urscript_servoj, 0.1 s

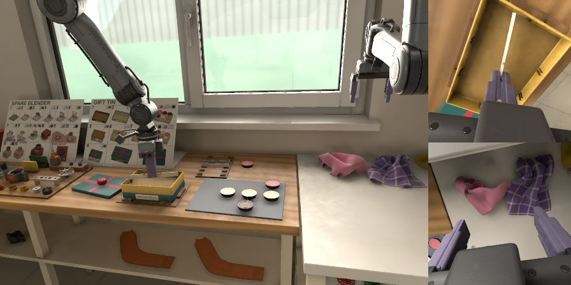R joints -17 1 0 123 8 -96 -8, 361 -262 274, 17 0 -98, 0 -100 0, 94. L joints -20 70 -49 99 -21 -27 12, 123 437 78, 0 0 -100, -96 -27 0, 1. Torso joints 759. Base. Camera -700 4 488, 91 24 -33, 23 -97 -6
servoj([-0.2989, 0.0159, 0.0069, 2.1527, 0.1339, -1.6794, -0.1359]) # right
rq_move(0) # right
servoj([-0.3512, 1.2224, -0.8506, 1.7274, -0.3706, -0.4779, 0.2064]) # left
rq_move(252) # left
set_torso([0.759])
set_base([0.000, 0.000, 0.0000])

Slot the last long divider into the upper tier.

servoj([-0.3297, 1.2254, -0.8796, 1.7195, -0.3605, -0.4689, 0.0510]) # left
rq_move(254) # left
